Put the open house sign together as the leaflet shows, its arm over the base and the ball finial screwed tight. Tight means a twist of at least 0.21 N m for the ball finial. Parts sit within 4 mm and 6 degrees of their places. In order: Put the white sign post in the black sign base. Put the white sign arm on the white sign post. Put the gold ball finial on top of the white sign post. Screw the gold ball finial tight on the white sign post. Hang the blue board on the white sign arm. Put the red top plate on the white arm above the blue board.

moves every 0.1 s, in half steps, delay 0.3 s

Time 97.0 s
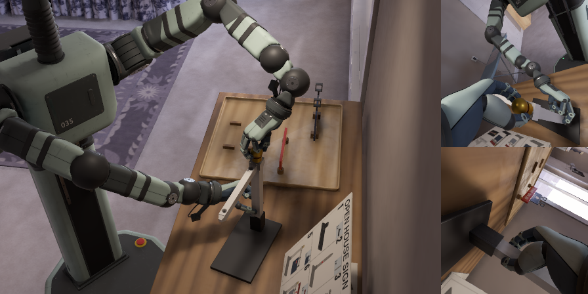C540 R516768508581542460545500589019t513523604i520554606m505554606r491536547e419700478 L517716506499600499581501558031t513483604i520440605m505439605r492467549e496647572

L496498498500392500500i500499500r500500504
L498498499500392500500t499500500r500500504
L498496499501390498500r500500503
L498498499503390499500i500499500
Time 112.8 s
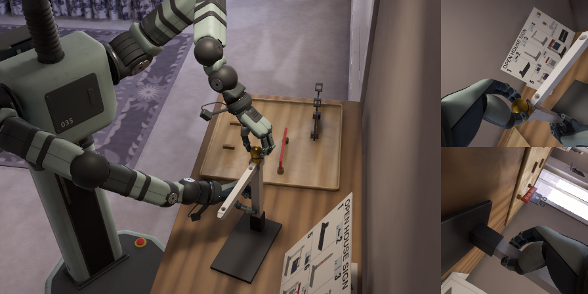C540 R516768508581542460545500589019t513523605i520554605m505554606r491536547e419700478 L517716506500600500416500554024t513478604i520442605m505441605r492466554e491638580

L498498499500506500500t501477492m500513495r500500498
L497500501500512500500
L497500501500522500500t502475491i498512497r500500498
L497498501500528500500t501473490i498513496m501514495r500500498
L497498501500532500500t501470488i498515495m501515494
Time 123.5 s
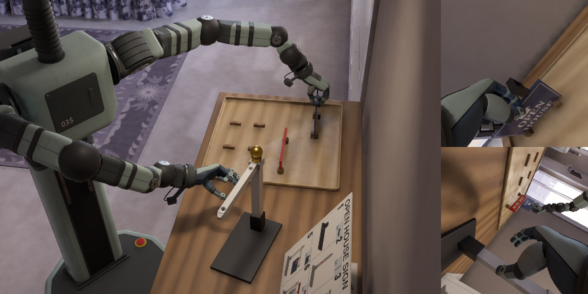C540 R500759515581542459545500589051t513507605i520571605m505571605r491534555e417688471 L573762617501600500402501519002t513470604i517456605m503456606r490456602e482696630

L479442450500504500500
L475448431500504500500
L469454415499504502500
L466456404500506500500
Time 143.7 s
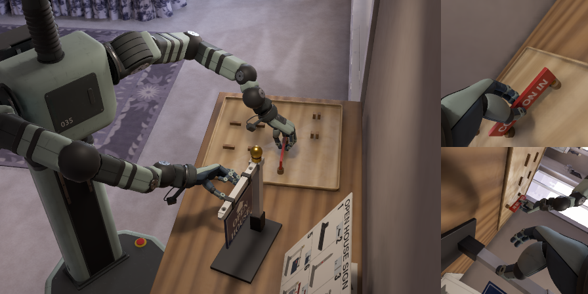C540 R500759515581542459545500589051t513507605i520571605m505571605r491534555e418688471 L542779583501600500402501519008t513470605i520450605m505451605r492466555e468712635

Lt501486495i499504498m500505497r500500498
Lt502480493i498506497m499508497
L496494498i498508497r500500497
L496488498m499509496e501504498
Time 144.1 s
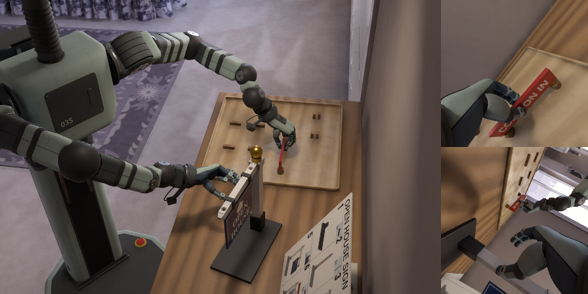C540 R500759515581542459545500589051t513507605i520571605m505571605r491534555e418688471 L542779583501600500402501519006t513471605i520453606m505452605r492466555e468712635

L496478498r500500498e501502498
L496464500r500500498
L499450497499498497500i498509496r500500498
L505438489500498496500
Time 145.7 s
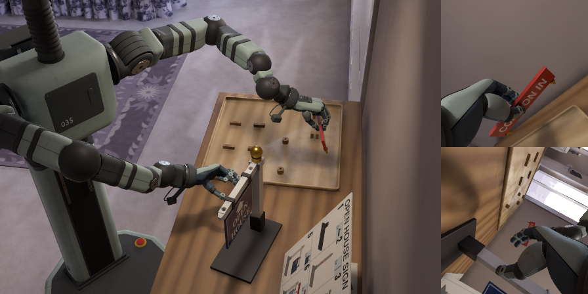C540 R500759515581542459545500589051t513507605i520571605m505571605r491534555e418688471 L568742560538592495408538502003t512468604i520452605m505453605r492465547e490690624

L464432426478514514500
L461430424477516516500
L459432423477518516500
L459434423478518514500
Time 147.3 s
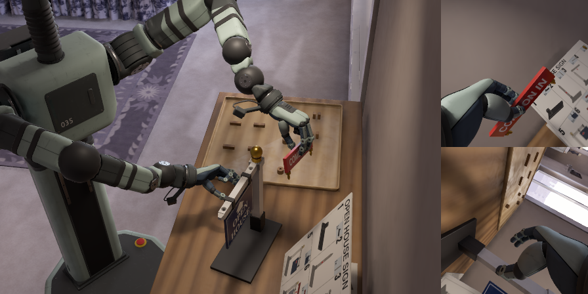C540 R500759515581542459545500589051t513507605i520571605m505571605r491534555e418688471 L541703490518591463413532537003t512468604i520452605m505453605r492464546e496645580

L404506492530494516500
L417514494526494515500
L438520495519496511500
L460522496512498508500
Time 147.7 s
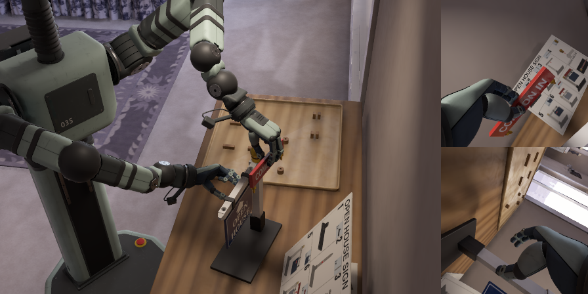C540 R500759515581541459545500589051t513507605i520571605m505571605r491534555e418688471 L519703483510598484413516547003t512468604i520452605m505453605r492464546e487636565

L478520501
L490514502502500501500
L496508500502500501500
hold
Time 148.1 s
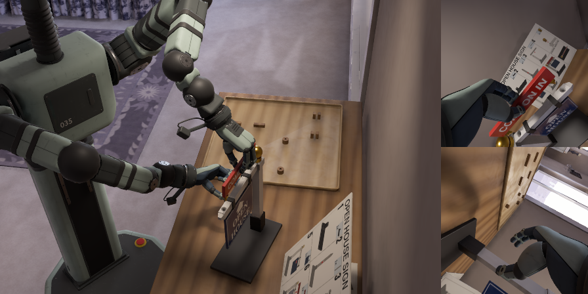C540 R500759515581541459545500589051t513507605i520571605m505571605r491534555e418688471 L505707482502600499411502545003t512468604i520452605m505453605r492464546e482633555

hold
L497498501
hold
L497498501499500497500
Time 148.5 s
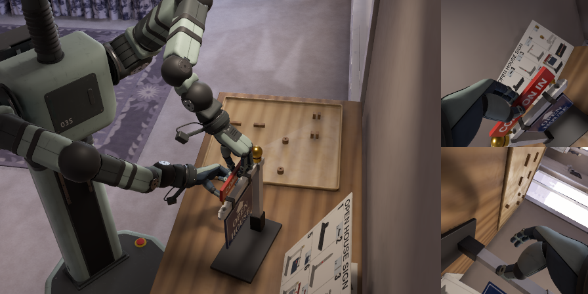C540 R500759515581542459545500589051t513507605i520571605m505571605r491534555e418688471 L504710482501600501411500545003t512468604i520452605m505453605r492464546e482634554

L498500499500502496500
L496504498501502494500
L496506500502502492500
L496508500501502494500e504510491
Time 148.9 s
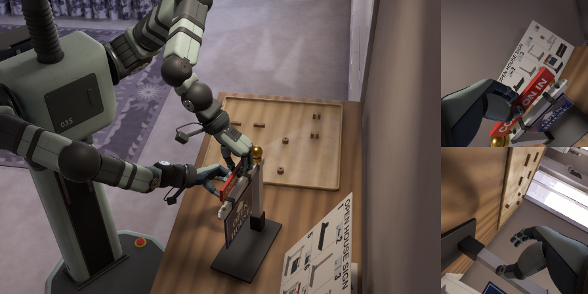C540 R500759515581542459545500589051t513507605i520571605m505571605r491534555e418688471 L505710482502600500411501545003t512468604i520452605m505453605r492464546e482634554

L496508500500502496500
L497508501
L497510501
L496510500
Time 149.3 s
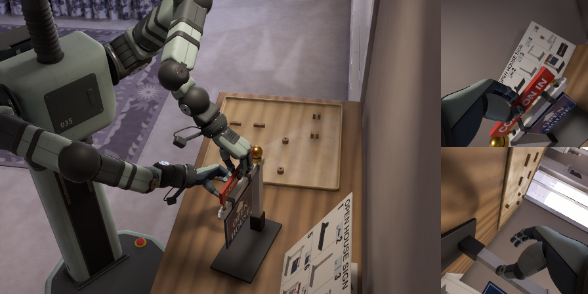C540 R500759515581542459545500589051t513507605i520571605m505571605r491534555e418688471 L505712482506600501412505547003t512468604i520452605m505453605r492464546e481634552

L496508500
L496508500
L497510501
L497508501
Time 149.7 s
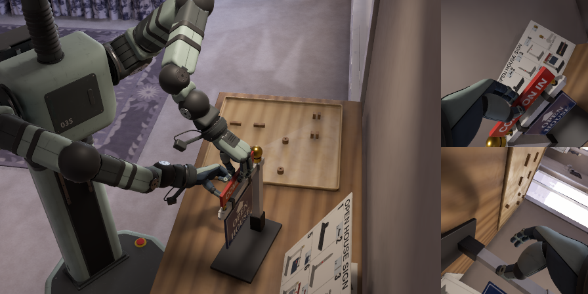C540 R500759515581542459545500589051t513507605i520571605m505571605r491534555e418688471 L505714482507600501412506547003t512468604i520452605m505453605r492464546e482635552

L497506501
hold
hold
Lt502484494
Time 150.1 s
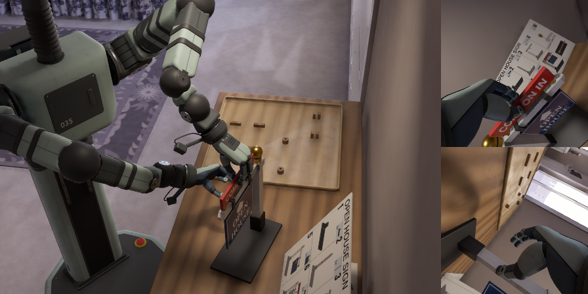C540 R500759515581542459545500589051t513507605i520571605m505571605r491534555e418688471 L505716482507600501412506547003t512468604i520452605m505453605r492464546e483636551

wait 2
Lt501492498i499504499m500505498
L497496501t499500500i500500501m500501500
Lt500501500i500499500m500499500
hold
L496492500t500500499i500499499m500499499
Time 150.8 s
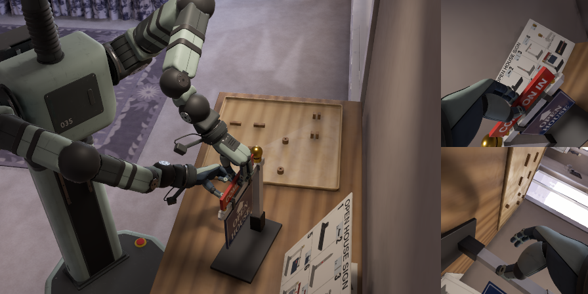C540 R500759515581542459545500589051t513507605i520571605m505571605r491534555e418688471 L505716482507600501412506547003t513468605i519452605m505453605r492464546e483636551

L496486500t500500499i500498500m500498500
L496474500t500505500i500495500m500495500
L494464499t500509500i500492500m500492500r500501504
L494454499t500511500i500490500m500490500
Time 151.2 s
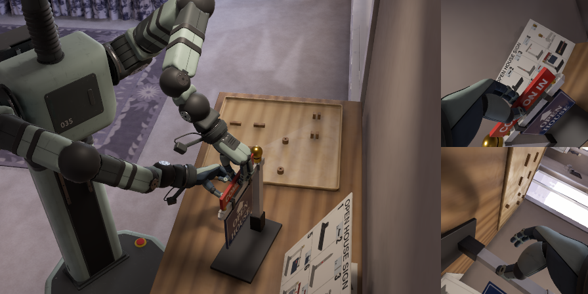C540 R500759515581542459545500589051t513507605i520571605m505571605r491534555e418688471 L505715482507600501412506547007t513470605i520451605m505451605r492464546e483636551

L492448498t500511500i500489500m500490500r500501504
L492448498t500507500i500493500r500501505
L493456501
L495472502r500501504
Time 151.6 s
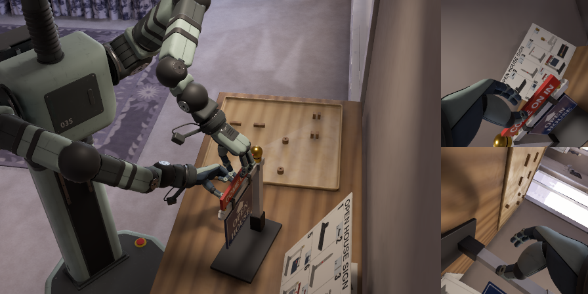C540 R500759515581542459545500589051t513507605i520571605m505571605r491534555e418688471 L504707482507600501412506547025t512479604i520442605m505442605r492465550e481633553

L497482501
hold
hold
L496498500
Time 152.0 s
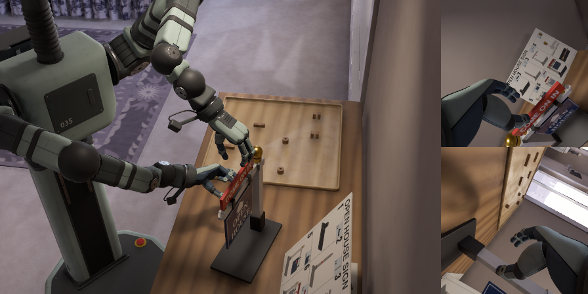C540 R500759515581541459545500589051t513507605i520571605m505571605r491534555e418688471 L503700482507600501412506547035t512484605i520437605m505437605r492466555e478629555

hold
hold
hold
hold
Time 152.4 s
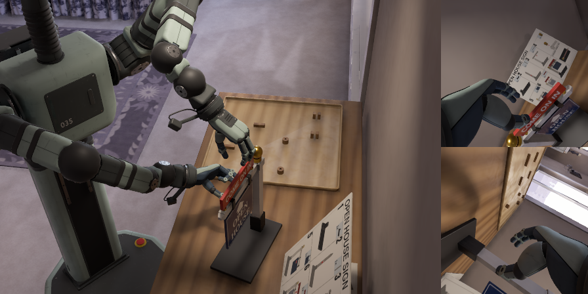C540 R500759515581542459545500589051t513507605i520571605m505571605r491534555e418688471 L503699482507600501412506547035t512485605i520437605m505437605r492467555e477629555

hold
hold
hold
hold
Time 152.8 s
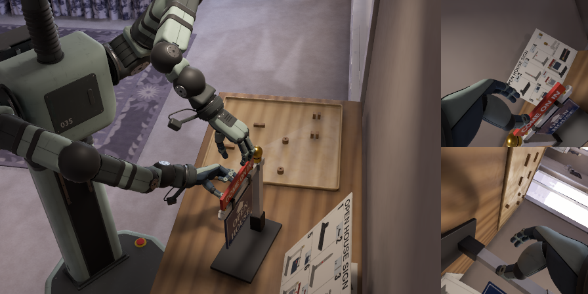C540 R500759515581542459545500589051t513507605i520571605m505571605r491534555e418688471 L503699482507600501412506547035t512485605i520437605m505437605r492467555e477629555

done
